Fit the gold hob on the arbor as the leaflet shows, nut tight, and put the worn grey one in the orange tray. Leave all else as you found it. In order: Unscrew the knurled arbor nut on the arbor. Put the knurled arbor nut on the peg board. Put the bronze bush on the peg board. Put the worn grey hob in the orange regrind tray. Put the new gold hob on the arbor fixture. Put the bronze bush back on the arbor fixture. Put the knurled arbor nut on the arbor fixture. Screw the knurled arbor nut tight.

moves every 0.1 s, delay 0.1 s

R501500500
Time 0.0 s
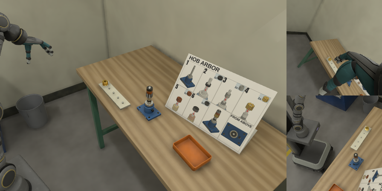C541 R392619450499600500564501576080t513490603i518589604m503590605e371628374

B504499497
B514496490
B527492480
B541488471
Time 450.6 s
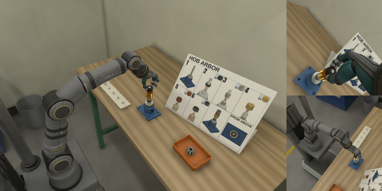C541 R513654443499600500584501555023t512521604i520556605m506558605e431626382

R501499499500524500500
R501499499500524500500
R501499499500524500500
R500500499500524500500
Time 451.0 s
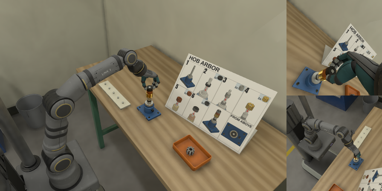C541 R513654443499600500596501530023t512521604i520556605m506558605e431626383

R500500498500524500500
R500500498500524500500
R500499498500524500500
R500499499500524500500
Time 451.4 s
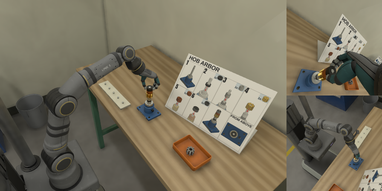C541 R513654443499600501600501502024t513521604i520556605m506558605e433627387

R500499499500524500500
R500500499500523500500
R500500499500521500500
R500499499500517500500
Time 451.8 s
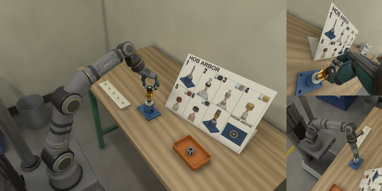C541 R513654443499600501597501474024t513521604i520556605m506558605e436629392

R500499499500512500500
R500499499500507500500
hold
hold
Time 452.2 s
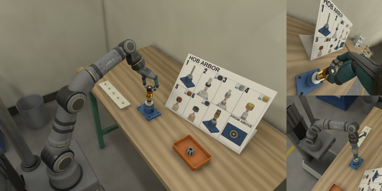C541 R513654443500600502591501459024t513521604i520556605m506558605e438632396

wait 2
Rt500504499i500497499m500498499
Rt500499500i500499500m500499500
Ri500501500m500501500
Rt500498500i500502500m500502500
Rt500498500i500503500m500503500
R500500500t500497500i500503500m500503500
Rt500496500i499505500m500504500
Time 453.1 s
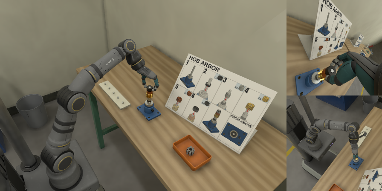C541 R513654443500600501591501458029t513518604i521559605m506561605e438632396

hold
hold
hold
R501500499500499500500
R500500499500496500500
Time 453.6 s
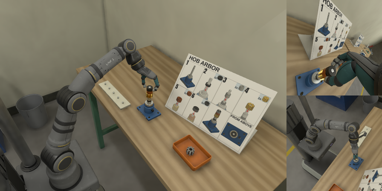C541 R513654443500600501591501458036t513515604i520564605m506564605e438632396

R500499500500491500500
R500499500500486500500
R500499500500482500500
R501499499500479500500
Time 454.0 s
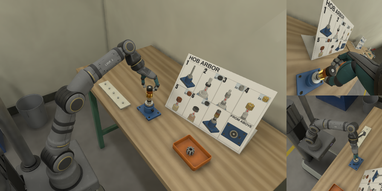C541 R513654443499600501594501466036t513515604i520564605m506564605e437631394

R501499499500477500500
R501499500500476500500
R501499500500476500500
R501499499500476500500
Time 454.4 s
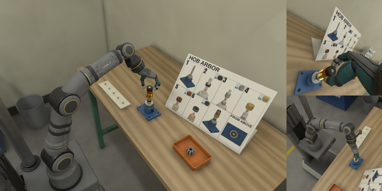C541 R513654443499600501600501491036t513515604i520564605m506564605e434628389

R501499499500476500500
R500499499500476501500
R500500499500476501500
R500500499500476500500
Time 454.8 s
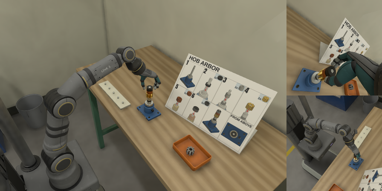C541 R513654443499600500598501519036t513515604i520564605m506564605e432626385

R501500498501477500500
R501500499501476500500
R501500499500476500500
R501500500500476500500
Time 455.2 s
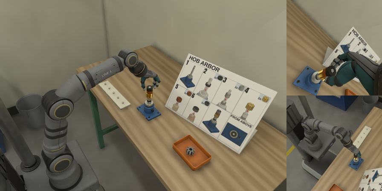C541 R513654443499600500589501545036t513515604i520564605m506564605e431626382

R501500500500476500500
R501500500500476500500
R501500499500476500500
R501500499500476500500
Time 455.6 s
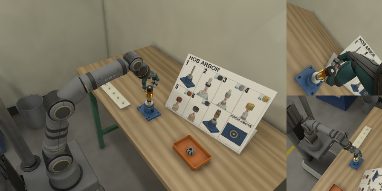C541 R513654443499600500573501568036t513515604i520564605m506564605e432626381

R501500500500476501500
R501500500500476501500
R501500500500477500500
R501500500501479500500
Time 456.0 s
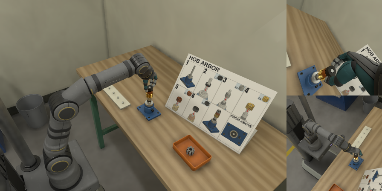C541 R513654443499600499551502586036t513515604i520564605m506564605e437627382

R501500500501482500500
R501500500500485501500
R500500500500490500500
hold
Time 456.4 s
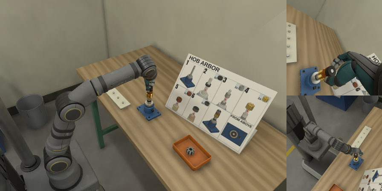C541 R513654443499600499531501595036t513515604i520564605m506564605e441629383

R500500499500498500500
hold
Rt500505500i500495500m499495500
hold
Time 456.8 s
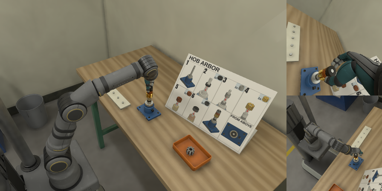C541 R513654443499600499526501597036t513515604i520564605m506564605e442629383

Rt500505500i500495500m500495500
Rt500504500i500495500m500495500
Rt500504500i500495500m500495500
Rt499500500i500499500m500499500
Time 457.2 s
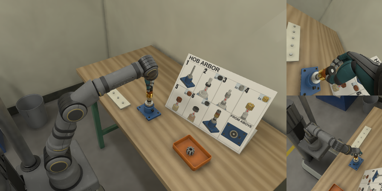C541 R513654443499600499526501597025t513520605i520558606m505558606e443629383

Rt500504499i500498499m500498499
Rt500508498i499496499m500497498
Rt501508498
Rt501508498i499495499m500496499
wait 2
R500499500500503500500
R500499500500507500500
R500499500500512500500
R501499500500516500500
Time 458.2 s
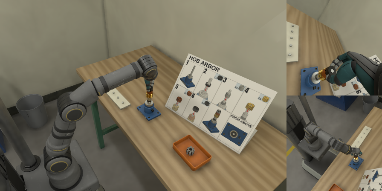C541 R513654443499600499530501595024t513520604i520557605m505558605e442629383

R501499500500520500500
R500499500500522500500
R500500500500524500500
R500499500500524500500
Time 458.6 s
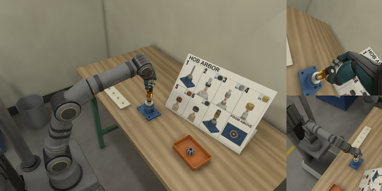C541 R513654443499600499551501586024t513520604i520557605m506557605e437627382

R501500500500524500500t501506499i500497499m500497499
R501500500500524500500
R501500499500524500500
R501499499500524500500i500498500
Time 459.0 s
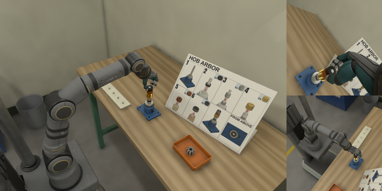C541 R513654443498600500573501569024t513520604i520557605m506557605e433626382

R501499499500524500500
R501499499500524500500
R500499500500524500500
R500499500500524499500
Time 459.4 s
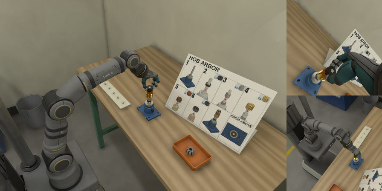C541 R513654443498600500589502546024t513520604i521557606m506558605e431626382

R500499499500524500500
R500499499500524500500
R500500499500524500500
R500499500500524500500
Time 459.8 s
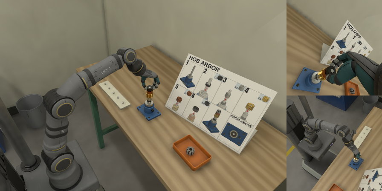C541 R513654443498600501598501519024t513521604i521557606m506558605e431626384

R500499499500524500500
R501499499500524500500
R501500499500524500500
R501500499500524500500
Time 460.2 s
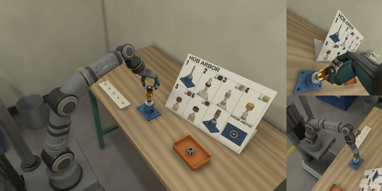C541 R513654443499600501600501491024t513521604i521557606m506558605e433627388

R501500499500523500500
R501500499499521500500t502505499i499497499
R500500499499517500500
R500500500500512500500
